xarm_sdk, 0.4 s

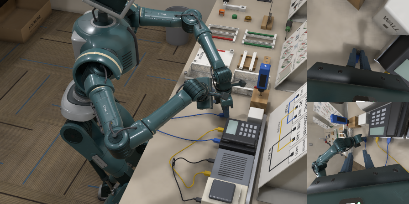R 473 -181 256, 31 71 -64, 12 -69 -71, 30. L 544 1 25, 17 4 -99, 23 -97 0, 12. Base. Camera 447 -1517 1293, -11 77 -63, 99 14 0
right.set_servo_cartesian([473.2, -181.0, 256.2, -132.0, -17.4, -8.3])
right.set_gripper_position(231)
left.set_servo_cartesian([544.4, 1.4, 25.1, -180.0, -9.8, 13.3])
left.set_gripper_position(92)
base.move(0.0, 0.0, 0.0)

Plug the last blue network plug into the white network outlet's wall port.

right.set_servo_cartesian([470.5, -122.3, 242.6, -132.1, -17.5, -8.1])
left.set_servo_cartesian([533.0, 2.0, 96.3, -189.4, -9.5, 14.4])
left.set_gripper_position(0)
base.move(-0.1, 0.0, 0.0)
